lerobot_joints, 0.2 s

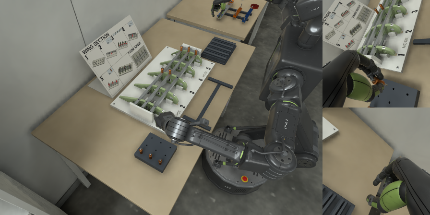R joints 104 84 -90 102 82 -68 20, 474 -445 184, 0 1 -100, 100 -1 0, 11, tips 15 28 125, 15 65 126, 7 43 74, -10 40 66, -22 39 60. L joints 57 93 -52 89 123 -69 -58, 408 478 147, 7 -2 -100, -64 76 -6, 4, tips 16 -38 124, 24 -56 124, 6 -58 125, -10 -43 56, -22 -42 51. Torso joints 380. Base. Camera 239 909 884, 26 -56 -78, -90 -43 0
{"right_j1.pos": 103.8, "right_j2.pos": 83.8, "right_j3.pos": -90.2, "right_j4.pos": 102.0, "right_j5.pos": 82.2, "right_j6.pos": -67.9, "right_j7.pos": 20.4, "right_grip.pos": 12, "right_thumb_x.pos": 15.4, "right_thumb_y.pos": 28.3, "right_thumb_z.pos": 124.7, "right_index_x.pos": 15.3, "right_index_y.pos": 65.4, "right_index_z.pos": 125.6, "right_middle_x.pos": 6.5, "right_middle_y.pos": 43.4, "right_middle_z.pos": 74.4, "right_ring_x.pos": -10.2, "right_ring_y.pos": 40.4, "right_ring_z.pos": 65.6, "right_little_x.pos": -21.6, "right_little_y.pos": 39.1, "right_little_z.pos": 59.7, "left_j1.pos": 57.0, "left_j2.pos": 92.8, "left_j3.pos": -52.0, "left_j4.pos": 89.4, "left_j5.pos": 123.5, "left_j6.pos": -69.3, "left_j7.pos": -58.0, "left_grip.pos": 5, "left_thumb_x.pos": 15.6, "left_thumb_y.pos": -37.7, "left_thumb_z.pos": 123.8, "left_index_x.pos": 23.8, "left_index_y.pos": -56.1, "left_index_z.pos": 124.3, "left_middle_x.pos": 5.9, "left_middle_y.pos": -58.1, "left_middle_z.pos": 125.0, "left_ring_x.pos": -10.0, "left_ring_y.pos": -42.5, "left_ring_z.pos": 55.7, "left_little_x.pos": -21.8, "left_little_y.pos": -41.7, "left_little_z.pos": 50.5, "t1.pos": 379.9, "forward.pos": 0.0, "left.pos": 0.0, "turn_left.pos": 0.0}

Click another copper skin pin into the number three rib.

{"right_j1.pos": 103.8, "right_j2.pos": 83.8, "right_j3.pos": -90.2, "right_j4.pos": 102.0, "right_j5.pos": 82.2, "right_j6.pos": -67.9, "right_j7.pos": 20.4, "right_grip.pos": 11, "right_thumb_x.pos": 15.3, "right_thumb_y.pos": 28.1, "right_thumb_z.pos": 124.7, "right_index_x.pos": 14.9, "right_index_y.pos": 65.4, "right_index_z.pos": 125.6, "right_middle_x.pos": 5.7, "right_middle_y.pos": 44.0, "right_middle_z.pos": 74.1, "right_ring_x.pos": -10.3, "right_ring_y.pos": 40.3, "right_ring_z.pos": 65.4, "right_little_x.pos": -20.8, "right_little_y.pos": 39.2, "right_little_z.pos": 59.3, "left_j1.pos": 57.1, "left_j2.pos": 91.1, "left_j3.pos": -51.0, "left_j4.pos": 94.8, "left_j5.pos": 119.9, "left_j6.pos": -66.8, "left_j7.pos": -51.3, "left_grip.pos": 0, "left_thumb_x.pos": 15.6, "left_thumb_y.pos": -45.9, "left_thumb_z.pos": 121.5, "left_index_x.pos": 22.8, "left_index_y.pos": -53.1, "left_index_z.pos": 123.6, "left_middle_x.pos": 5.8, "left_middle_y.pos": -53.2, "left_middle_z.pos": 123.0, "left_ring_x.pos": -10.4, "left_ring_y.pos": -42.4, "left_ring_z.pos": 55.6, "left_little_x.pos": -21.4, "left_little_y.pos": -41.7, "left_little_z.pos": 50.5, "t1.pos": 379.8, "forward.pos": 0.0, "left.pos": 0.2, "turn_left.pos": 0.0}
